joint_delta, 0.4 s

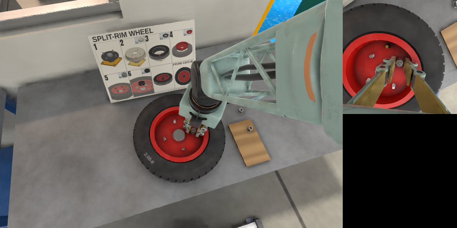R joints 23 27 119 0 34 32, 613 -254 895, 0 0 -100, -82 -57 0, 27. Torso joints 6. Base. Camera 450 -39 1575, 35 -23 -91, -52 -85 1

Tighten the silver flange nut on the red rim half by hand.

R501500500503499121500 B500500500
